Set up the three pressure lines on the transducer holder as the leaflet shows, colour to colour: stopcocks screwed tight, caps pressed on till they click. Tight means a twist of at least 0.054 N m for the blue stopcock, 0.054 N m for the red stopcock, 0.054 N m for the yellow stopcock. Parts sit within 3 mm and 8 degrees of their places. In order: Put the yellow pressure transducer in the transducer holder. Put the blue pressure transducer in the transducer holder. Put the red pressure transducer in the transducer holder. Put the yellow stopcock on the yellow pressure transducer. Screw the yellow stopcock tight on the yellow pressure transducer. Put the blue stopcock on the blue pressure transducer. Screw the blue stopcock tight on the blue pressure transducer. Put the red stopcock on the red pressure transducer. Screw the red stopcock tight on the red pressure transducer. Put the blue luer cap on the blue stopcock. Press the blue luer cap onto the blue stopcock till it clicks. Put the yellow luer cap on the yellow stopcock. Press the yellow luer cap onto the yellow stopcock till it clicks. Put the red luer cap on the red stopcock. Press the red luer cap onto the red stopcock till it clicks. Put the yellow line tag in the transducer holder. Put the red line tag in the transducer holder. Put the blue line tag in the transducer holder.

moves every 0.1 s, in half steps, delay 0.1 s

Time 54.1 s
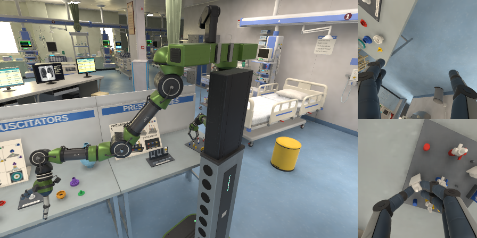C523 R539724661500600500593500462011t500485645i512514647m488513647e568641573 L340682414455588483583534455126t500575645i512427647m488427647e434624456

Rt500509496i500491497m500492497
hold
Rt500507497i500489496m500496498
hold
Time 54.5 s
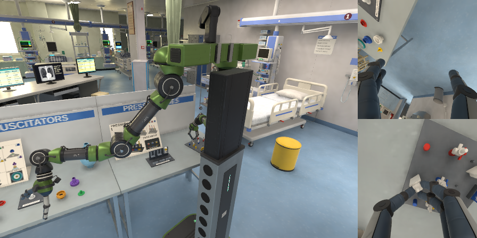C523 R539724661500600500593500462004t500488644i512514647m488506644e568641573 L340682414455588483583534455126t500575645i512427647m488427647e434624456

Rm500499500
hold
hold
R503482499
R502462496
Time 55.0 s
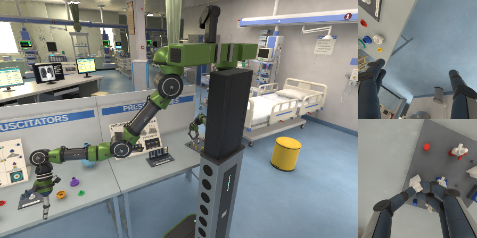C523 R539724661500600500593500462003t500488644i512514647m488504644e568641573 L340682414455588483583534455126t500575645i512427647m488427647e434624456

R488428486500498500500
R473402471500496500500
R448390443501492498500
R426392419503486497500
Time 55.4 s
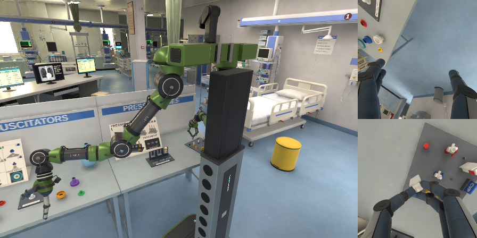C523 R537714659500600501593500463003t500488644i512514647m488504644e568642569 L340682414455588483583534455126t500575645i512427647m488427647e434624456

R407406397505482493500t500506498i500488495
R394420386506478492500
R384438379506474492500
R379452375506472492500
